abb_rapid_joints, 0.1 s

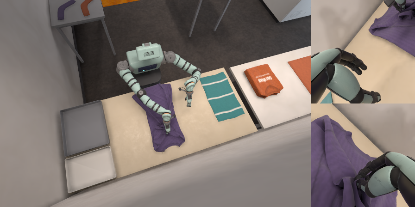R joints 104 6 -66 24 66 -74 81, 756 15 40, 8 -2 -100, 97 -21 8, 0, tips 11 41 101, 18 47 105, 2 47 104. L joints 63 61 -17 112 97 -118 80, 576 254 144, 0 0 -100, -100 8 0, 48, tips 13 -9 105, 18 -69 105, 3 -70 105. Torso joints 136. Base. Camera 937 -197 1430, -32 12 -94, 29 96 3
T_ROB_R: MoveAbsJ [103.5,6.5,-66.2,24.4,66.0,-74.4,80.7], vmax, fine, tool0;
T_ROB_R: g_MoveTo 0.0;
T_ROB_R: Set_thumb [10.8,40.8,100.9];
T_ROB_R: Set_index [18.4,47.0,104.7];
T_ROB_R: Set_middle [2.0,47.2,104.3];
T_ROB_L: MoveAbsJ [63.0,61.0,-17.1,112.4,96.5,-117.7,79.6], vmax, fine, tool0;
T_ROB_L: g_MoveTo 47.7;
T_ROB_L: Set_thumb [12.7,-9.2,104.6];
T_ROB_L: Set_index [17.8,-69.1,105.1];
T_ROB_L: Set_middle [3.0,-69.8,105.0];
Set_torso [136.2];
Set_base [0.0,0.0,0.0];

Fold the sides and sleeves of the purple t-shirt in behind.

T_ROB_R: MoveAbsJ [106.1,0.3,-65.0,11.3,67.4,-70.9,74.9], vmax, fine, tool0;
T_ROB_R: Set_thumb [17.5,64.8,85.9];
T_ROB_R: Set_index [16.4,26.6,93.9];
T_ROB_R: Set_middle [4.1,36.9,99.3];
T_ROB_L: g_MoveTo 47.6;
T_ROB_L: Set_thumb [12.8,-9.8,104.6];
T_ROB_L: Set_index [17.8,-68.9,105.1];
T_ROB_L: Set_middle [3.0,-69.6,105.0];
Set_base [0.2,0.0,0.0];
